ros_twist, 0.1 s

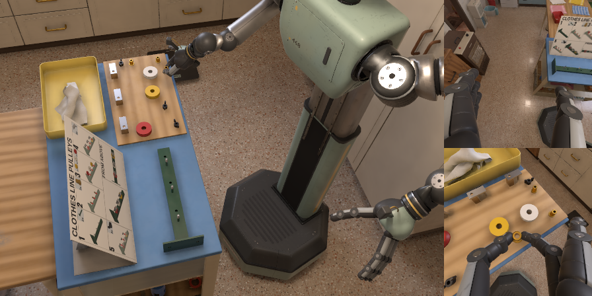R 309 -495 115, 40 -50 -77, -75 -66 5, 10, tips 0 -16 144, 23 91 139, 0 11 146, -23 90 139. L 390 474 468, 72 -15 -68, -27 -96 -8, 126, tips 0 76 145, 23 -74 147, 0 -74 147, -23 -74 147. Base. Camera 912 602 1431, -36 -43 -83, -82 56 7

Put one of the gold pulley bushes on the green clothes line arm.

right_twist: {linear: {x: 0.108, y: 0.209, z: -0.002}, angular: {x: 0.00, y: 0.00, z: 0.57}}
right_gripper: {position: 0.000}
right_thumb: {thumb_x: 0.000, thumb_y: 0.000, thumb_z: 0.000}
right_index: {index_x: 0.000, index_y: 0.000, index_z: 0.000}
right_middle: {middle_x: 0.000, middle_y: 0.000, middle_z: 0.000}
right_ring: {ring_x: 0.000, ring_y: 0.000, ring_z: 0.000}
left_twist: {linear: {x: 0.004, y: 0.002, z: -0.002}, angular: {x: 0.00, y: 0.00, z: 0.00}}
left_gripper: {position: 0.126}
left_thumb: {thumb_x: 0.000, thumb_y: 0.000, thumb_z: 0.000}
left_index: {index_x: 0.000, index_y: 0.000, index_z: 0.000}
left_middle: {middle_x: 0.000, middle_y: 0.000, middle_z: 0.000}
left_ring: {ring_x: 0.000, ring_y: 0.000, ring_z: 0.000}
cmd_vel: {linear: {x: 0.000, y: 0.000}, angular: {z: 0.00}}
